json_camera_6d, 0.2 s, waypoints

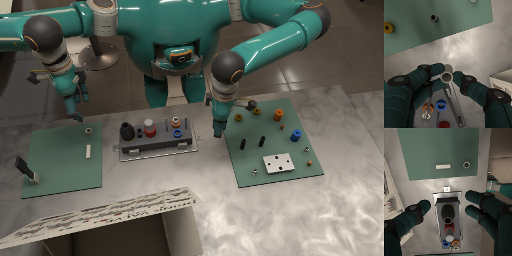R -296 -55 785, 0 57 82, -14 -82 56, 48, tips 0 -33 146, 12 32 146, -12 32 147. L 76 2 836, -1 57 82, -19 81 -56, 8, tips 0 14 145, 12 -12 147, -12 -10 146. Base. Camera 821, 1 -57 -82
{"right": {"position": [-0.296, -0.055, 0.785], "rotation": [-0.990, 0.118, -0.080, -0.143, -0.815, 0.561], "gripper": 0.048, "thumb": [0.000, -0.033, 0.146], "index": [0.012, 0.032, 0.146], "middle": [-0.012, 0.032, 0.147]}, "left": {"position": [0.076, 0.002, 0.836], "rotation": [0.983, 0.156, -0.101, -0.186, 0.807, -0.561], "gripper": 0.008, "thumb": [0.000, 0.014, 0.145], "index": [0.012, -0.012, 0.147], "middle": [-0.012, -0.010, 0.146]}, "base": [0.000, 0.000, 0.000]}

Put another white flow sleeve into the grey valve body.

{"right": {"position": [-0.296, -0.055, 0.785], "rotation": [-0.990, 0.118, -0.079, -0.143, -0.815, 0.561], "gripper": 0.048, "thumb": [0.000, -0.033, 0.146], "index": [0.012, 0.031, 0.146], "middle": [-0.012, 0.032, 0.147]}, "left": {"position": [0.057, -0.008, 0.829], "rotation": [1.000, 0.028, -0.012, -0.030, 0.821, -0.570], "gripper": 0.000, "thumb": [0.000, 0.008, 0.143], "index": [0.012, -0.007, 0.145], "middle": [-0.012, -0.007, 0.145]}, "base": [0.000, 0.000, 0.000]}
